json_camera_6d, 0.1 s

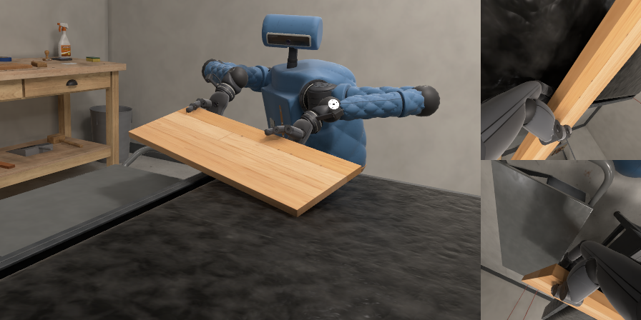R -152 -132 1558, -67 18 -72, -1 97 25, 15, tips 16 27 123, 24 57 123, 6 60 124, -14 61 119. L 73 -50 1343, -87 -8 -49, 17 -98 -14, 38, tips 17 -26 124, 27 -82 124, 6 -78 125, -15 -72 122. Camera 1249, 6 -96 -26
{"right": {"position": [-0.152, -0.132, 1.558], "rotation": [-0.746, -0.171, 0.643, -0.007, 0.968, 0.250], "gripper": 0.015, "thumb": [0.016, 0.027, 0.123], "index": [0.024, 0.057, 0.123], "middle": [0.006, 0.060, 0.124], "ring": [-0.014, 0.061, 0.119]}, "left": {"position": [0.073, -0.050, 1.343], "rotation": [0.466, 0.206, -0.861, 0.167, -0.976, -0.143], "gripper": 0.038, "thumb": [0.017, -0.026, 0.124], "index": [0.027, -0.082, 0.124], "middle": [0.006, -0.078, 0.125], "ring": [-0.015, -0.072, 0.122]}}

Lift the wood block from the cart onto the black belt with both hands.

{"right": {"position": [-0.152, -0.134, 1.558], "rotation": [-0.747, -0.161, 0.645, -0.003, 0.971, 0.239], "gripper": 0.001, "thumb": [0.022, 0.052, 0.115], "index": [0.023, 0.039, 0.115], "middle": [0.006, 0.046, 0.117], "ring": [-0.013, 0.054, 0.117]}, "left": {"position": [0.074, -0.051, 1.343], "rotation": [0.466, 0.207, -0.860, 0.168, -0.975, -0.143], "gripper": 0.034, "thumb": [0.017, -0.029, 0.124], "index": [0.027, -0.082, 0.125], "middle": [0.006, -0.076, 0.125], "ring": [-0.015, -0.071, 0.121]}}
